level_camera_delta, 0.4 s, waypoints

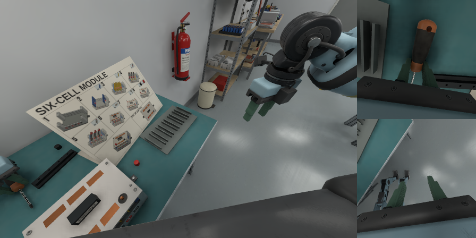R 245 267 270, 1 100 -1, 94 0 35, 52. L -561 460 111, -5 100 2, 52 1 86, 26. Base. Head -9 47. Camera 477, 0 73 68, 100 0 0

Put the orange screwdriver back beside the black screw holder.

R500500501500500501500 L500502500500501500518 B500500500 E501500
